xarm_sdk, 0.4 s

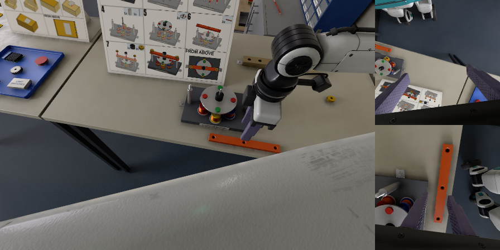R 326 -238 75, 0 0 -100, -90 44 -1, 44. L 397 190 482, 0 0 -100, 0 100 0, 128. Base. Head -14 60. Camera 135 -16 509, 49 -12 -87, -24 -97 0
right.set_servo_cartesian([325.7, -237.8, 74.8, -179.6, -0.1, -116.4])
right.set_gripper_position(291)
left.set_servo_cartesian([396.9, 190.0, 481.8, -179.9, 0.0, -179.9])
left.set_gripper_position(850)
base.move(0.0, 0.0, 0.0)
head.move(-13.6, 60.0)

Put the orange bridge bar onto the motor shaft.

right.set_servo_cartesian([309.5, -243.8, 50.6, -179.8, 0.0, -114.5])
left.set_servo_cartesian([397.4, 190.2, 481.8, -179.9, 0.0, -179.9])
base.move(0.0, 0.1, 0.0)
